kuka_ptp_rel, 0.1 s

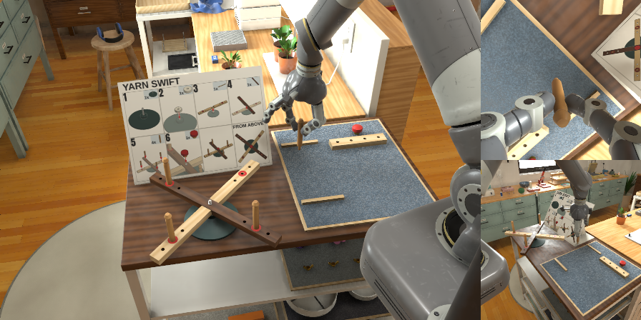R joints -9 39 -11 99 2 47 -50, 647 20 166, 7 4 -100, 88 47 8, 9, tips 0 -18 176, 30 95 176, 0 14 178, -30 107 171. Torso joints 855. Base. Camera -243 525 885, 73 -26 -64, -37 -93 -4

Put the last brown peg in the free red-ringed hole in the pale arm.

PTP_REL {A1 -2.73, A2 -0.02, A3 -0.06, A4 -0.39, A5 -0.44, A6 0.34, A7 2.90}
GRIP(0.0)
